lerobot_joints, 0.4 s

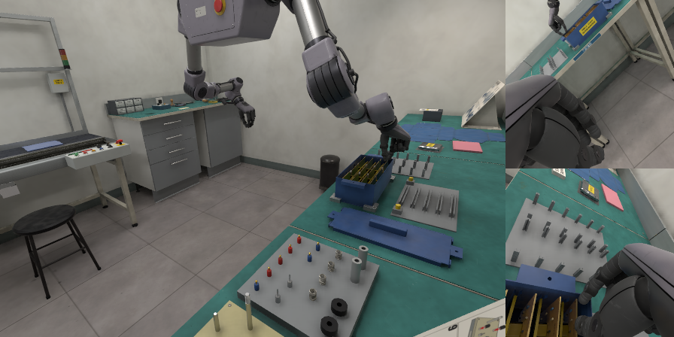R joints -28 29 103 2 -43 42, 322 -452 97, -2 0 -100, 92 -38 -2, 5, tips 15 33 124, 22 63 127, 5 44 74, -11 40 66, -27 38 60. L joints 8 26 86 68 -96 -95, 407 324 133, 5 -9 -99, 10 99 -9, 8, tips 15 -35 124, 21 -58 125, 5 -58 125, -11 -40 66, -27 -38 59. Torso joints 644. Base. Camera -670 -659 427, 69 62 -36, 65 -76 -6
{"right_j1.pos": -28.4, "right_j2.pos": 29.0, "right_j3.pos": 102.6, "right_j4.pos": 2.1, "right_j5.pos": -43.4, "right_j6.pos": 42.0, "right_grip.pos": 5, "right_thumb_x.pos": 14.7, "right_thumb_y.pos": 33.5, "right_thumb_z.pos": 124.1, "right_index_x.pos": 21.8, "right_index_y.pos": 62.7, "right_index_z.pos": 127.0, "right_middle_x.pos": 5.0, "right_middle_y.pos": 43.6, "right_middle_z.pos": 74.2, "right_ring_x.pos": -11.3, "right_ring_y.pos": 40.0, "right_ring_z.pos": 66.0, "right_little_x.pos": -27.0, "right_little_y.pos": 37.6, "right_little_z.pos": 59.8, "left_j1.pos": 8.0, "left_j2.pos": 26.2, "left_j3.pos": 85.8, "left_j4.pos": 68.3, "left_j5.pos": -95.8, "left_j6.pos": -94.8, "left_grip.pos": 8, "left_thumb_x.pos": 15.0, "left_thumb_y.pos": -35.4, "left_thumb_z.pos": 124.2, "left_index_x.pos": 21.5, "left_index_y.pos": -58.5, "left_index_z.pos": 125.0, "left_middle_x.pos": 5.0, "left_middle_y.pos": -58.3, "left_middle_z.pos": 125.4, "left_ring_x.pos": -11.3, "left_ring_y.pos": -40.1, "left_ring_z.pos": 65.6, "left_little_x.pos": -27.1, "left_little_y.pos": -37.6, "left_little_z.pos": 59.2, "t1.pos": 644.4, "forward.pos": 0.0, "left.pos": 0.0, "turn_left.pos": 0.0}

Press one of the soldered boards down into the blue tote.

{"right_j1.pos": -31.4, "right_j2.pos": 31.4, "right_j3.pos": 104.4, "right_j4.pos": 3.7, "right_j5.pos": -41.5, "right_j6.pos": 41.5, "right_grip.pos": 10, "right_thumb_x.pos": 14.7, "right_thumb_y.pos": 29.5, "right_thumb_z.pos": 124.0, "right_index_x.pos": 21.8, "right_index_y.pos": 64.2, "right_index_z.pos": 126.4, "right_middle_x.pos": 5.0, "right_middle_y.pos": 43.6, "right_middle_z.pos": 74.3, "right_ring_x.pos": -11.3, "right_ring_y.pos": 39.9, "right_ring_z.pos": 65.3, "right_little_x.pos": -27.0, "right_little_y.pos": 37.6, "right_little_z.pos": 59.8, "left_j1.pos": 8.0, "left_j2.pos": 26.2, "left_j3.pos": 85.8, "left_j4.pos": 68.3, "left_j5.pos": -95.8, "left_j6.pos": -94.9, "left_grip.pos": 8, "left_thumb_x.pos": 14.7, "left_thumb_y.pos": -35.9, "left_thumb_z.pos": 124.2, "left_index_x.pos": 21.3, "left_index_y.pos": -58.5, "left_index_z.pos": 125.0, "left_middle_x.pos": 5.0, "left_middle_y.pos": -58.4, "left_middle_z.pos": 125.4, "left_ring_x.pos": -11.4, "left_ring_y.pos": -40.1, "left_ring_z.pos": 65.7, "left_little_x.pos": -27.6, "left_little_y.pos": -37.5, "left_little_z.pos": 58.8, "t1.pos": 644.5, "forward.pos": 0.0, "left.pos": 0.0, "turn_left.pos": 0.0}
